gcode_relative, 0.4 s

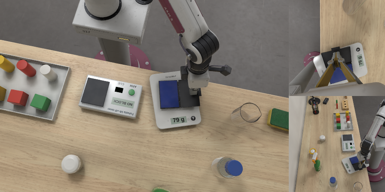R 361 450 51, 11 14 -98, 96 25 15, 0. Camera 658 323 903, -27 -5 -96, -21 98 0

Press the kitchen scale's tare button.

G91 G1 X-1.4 Y2.1 Z-7.1 A-2.9 B-0.6 C-0.5 S1.3
